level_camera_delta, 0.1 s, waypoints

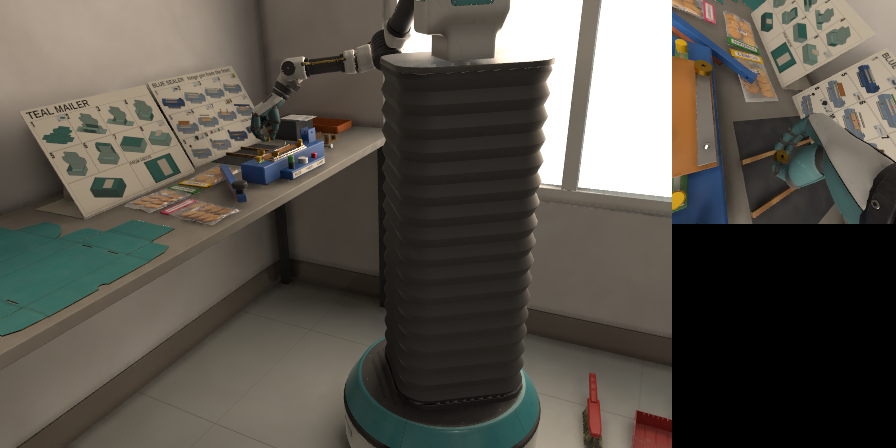R -243 422 1783, 0 100 1, -96 0 -29, 15, tips 15 32 124, 24 60 125, 6 63 125, -10 42 56, -22 41 51. Base. Camera 1277, -2 38 92, 100 5 0

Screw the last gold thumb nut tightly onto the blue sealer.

R514491483500463500485t501510497i500494498m500495498r500500500l501499501 B501500500
